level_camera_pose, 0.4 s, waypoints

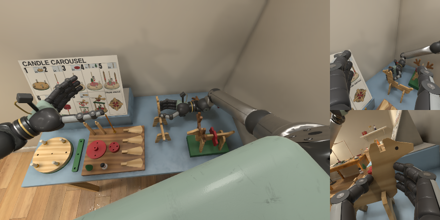R -20 651 425, -99 1 -16, -15 27 95, 41, tips 0 -32 144, 23 25 146, 0 27 146, -23 29 146. L -245 364 286, 73 7 68, 68 5 -73, 126, tips 0 76 145, 23 -74 147, 0 -74 147, -23 -74 147. Base. Camera 777, 0 83 55, 100 0 0
R495663356401501484485527595041t500500500i500500500m500500500r500500500 L439591322573507568568505427126t500500500i500500500m500500500r500500500 B500500500

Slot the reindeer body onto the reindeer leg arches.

R495665356401501484485527595027t500529490i500487496m500482494r500483496
